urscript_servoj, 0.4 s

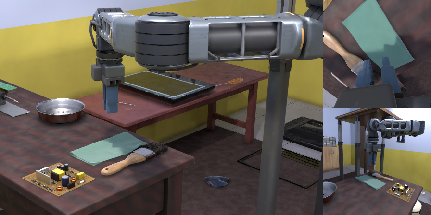R joints 18 92 95 104 89 85 84, 526 -483 877, 0 0 -100, -43 -90 0, 18. Torso joints 239. Camera 1403 525 1355, -69 -64 -34, -69 72 2
servoj([0.3064, 1.6047, 1.6509, 1.8137, 1.5574, 1.4860, 1.4715])
rq_move(207)
set_torso([0.239])

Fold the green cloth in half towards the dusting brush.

servoj([0.4656, 1.6490, 1.6119, 1.8113, 1.5038, 1.5133, 1.0514])
